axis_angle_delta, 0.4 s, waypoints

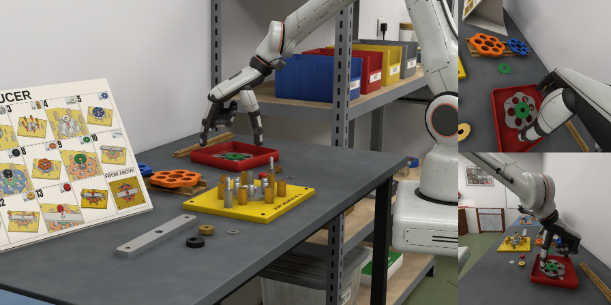R 619 -197 61, -1 1 -100, 96 28 -1, 84, tips 21 -6 177, 21 138 178, 9 62 106, -14 57 94, -31 56 85. Base. Camera 159 1693 501, 23 -94 -24, -97 -24 0

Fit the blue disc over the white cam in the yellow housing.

position: 8.7 11.2 2.6; rotation: 0.02 -0.01 1.00 16.8; gripper: 8.4; thumb: 0.0 0.0 0.0; index: 0.0 0.1 0.0; middle: 0.0 0.0 0.0; ring: 0.0 0.0 -0.1; little: 0.1 0.0 -0.1
base: 0.0 0.0 0.0
